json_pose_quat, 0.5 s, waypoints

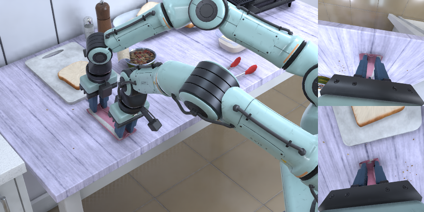R 533 -303 19, 15 -17 -97, -74 -67 0, 24. L 439 -199 20, 25 -26 -93, 74 68 0, 23. Camera 208 815 921, 10 -78 -62, -99 -11 -3
{"right": {"position": [0.533, -0.303, 0.019], "rotation": [0.046, 0.909, -0.401, 0.104], "gripper": 0.024}, "left": {"position": [0.439, -0.199, 0.020], "rotation": [0.168, 0.396, 0.900, -0.071], "gripper": 0.023}}

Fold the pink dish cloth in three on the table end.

{"right": {"position": [0.533, -0.303, 0.018]}, "left": {"position": [0.439, -0.199, 0.019]}}
